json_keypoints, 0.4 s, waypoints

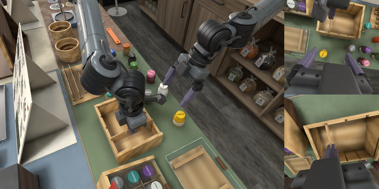R 442 -51 883, 0 0 -100, -69 -72 0, 2. L 303 52 959, 30 -30 -91, -71 -71 0, 94. Base. Camera 711 61 1415, -61 -19 -77, -31 95 1
{"right": {"points": [441.3, -50.9, 1003.2, 449.2, -42.9, 883.2, 433.9, -58.9, 883.2]}, "left": {"points": [267.3, 88.1, 1068.2, 262.7, 12.1, 959.4, 343.2, 92.8, 959.3]}, "base": [0.0, 0.0, 0.000]}

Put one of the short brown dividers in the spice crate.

{"right": {"points": [441.8, -50.3, 999.2, 448.5, -43.7, 879.2, 434.7, -58.2, 879.3]}, "left": {"points": [267.3, 88.1, 1068.3, 262.8, 12.0, 959.4, 343.3, 92.7, 959.3]}, "base": [0.0, -0.1, 0.000]}
